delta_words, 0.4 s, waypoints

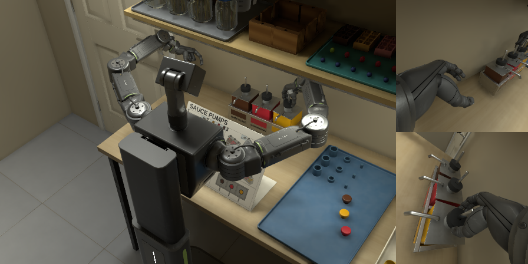R 320 1192 1521, 0 100 -1, -40 1 92, 39, tips 13 13 104, 20 66 105, 5 65 105, -8 34 52, -17 33 47. L -82 1149 1778, 39 76 -51, -80 0 -60, 49, tips 13 -8 104, 20 -70 106, 5 -70 106, -8 -34 55, -18 -33 50. Base. Camera 1391, -4 66 75, 100 6 0

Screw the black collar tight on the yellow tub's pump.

R left 1 down 1 cw 47 close 15t501516497i499492499m500492498r500500497l500500497 L up 1 tipaway 0 close 1t500501500i500500500m500500500l500500500 B500500500
